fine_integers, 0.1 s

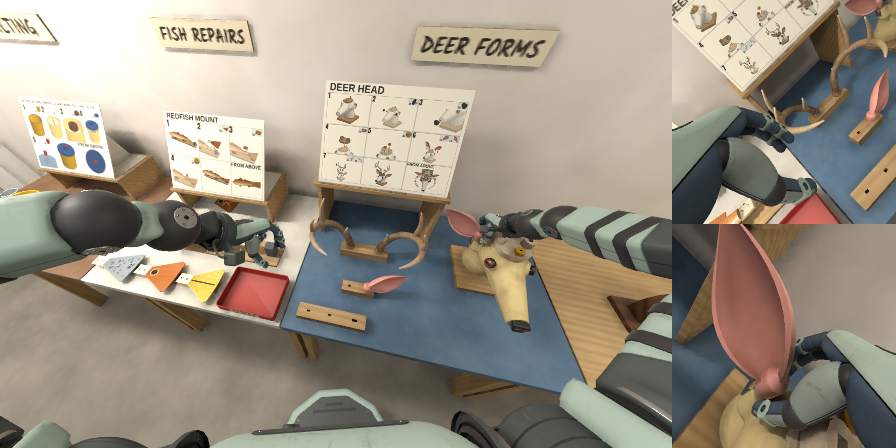R 556 -488 192, 6 6 -100, 95 -30 3, 39, tips 13 14 105, 20 66 106, 5 65 105, -8 36 50. L 411 117 352, -11 -23 -97, -90 43 0, 41, tips 13 -13 105, 20 -66 105, 5 -66 105, -8 -34 55. Base. Head -3 48. Camera 133 -5 750, 66 -4 -75, -5 -100 0
55562,-48789,19239,-25179,-18475,-1266,3851,1305,1399,10465,2043,6564,10562,450,6455,10483,-829,3573,4955,41082,11702,35242,15619,-24630,2063,4065,1257,-1251,10482,1956,-6572,10543,491,-6580,10504,-834,-3418,5487,0,0,0,-539,8415

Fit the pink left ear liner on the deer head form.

55593,-48787,19215,-25183,-18471,-1275,4636,1311,952,10460,2043,6873,10559,534,6848,10559,-829,3373,5555,41113,11720,35221,15617,-24627,2074,4069,1213,-1240,10485,1945,-6620,10493,493,-6564,10501,-836,-3417,5497,11,-22,-1,-539,8415
